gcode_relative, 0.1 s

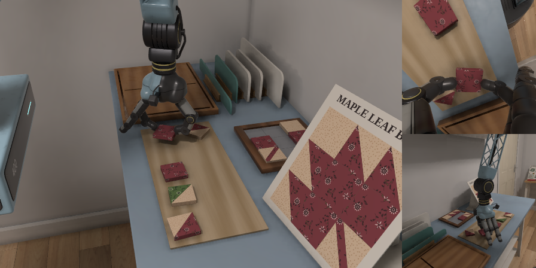R 473 294 46, -2 1 -100, -86 50 2, 47, tips 0 -37 158, 30 111 168, 0 34 161, -30 111 168. Camera 332 -595 598, 22 82 -53, 97 -26 1

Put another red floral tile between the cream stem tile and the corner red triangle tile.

G91 G1 X3.6 Y-1.8 Z1.6 A0.0 B0.0 C-1.0 S32.2
